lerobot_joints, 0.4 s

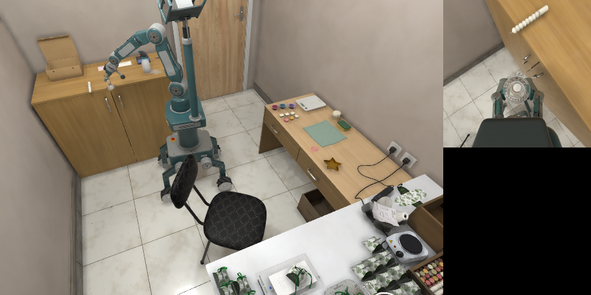R joints 21 7 117 -3 19 4, 503 -193 310, 55 -24 -80, -39 -92 1, 30. Base. Camera 79 1562 1249, -16 -68 -72, -97 23 -1
{"j1.pos": 21.5, "j2.pos": 7.4, "j3.pos": 117.2, "j4.pos": -3.4, "j5.pos": 18.9, "j6.pos": 4.0, "grip.pos": 43, "forward.pos": 0.0, "left.pos": 0.0, "turn_left.pos": 0.0}

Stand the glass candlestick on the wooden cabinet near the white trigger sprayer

{"j1.pos": 32.6, "j2.pos": 11.2, "j3.pos": 113.1, "j4.pos": -1.3, "j5.pos": 18.6, "j6.pos": 1.1, "grip.pos": 0, "forward.pos": -0.1, "left.pos": 0.0, "turn_left.pos": 0.0}
